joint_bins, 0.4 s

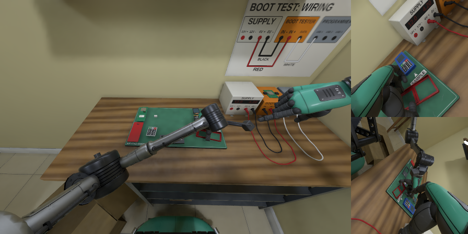R joints -6 73 35 118 114 -83 -73, 410 -325 188, 34 3 -94, -1 100 3, 72, tips 15 -12 123, 15 106 124, 6 43 75, -10 40 66, -21 39 60. L joints 55 -1 -63 92 11 -89 53, 483 -149 26, 0 0 -100, -97 26 0, 30, tips 16 -16 107, 16 -78 108, 6 -44 75, -10 -41 66, -21 -39 60. Torso joints 205. Base. Head 0 36. Camera 162 0 454, 70 0 -72, 0 -100 0

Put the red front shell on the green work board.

128 128 128 128 128 128 128 189 128 128 128 128 128 128 128 128 128 128 128 128 128 128 128 125 129 125 125 125 132 128 80 128 128 128 128 128 128 128 128 128 128 128 128 128 128 128 128 128 128 128 128 128
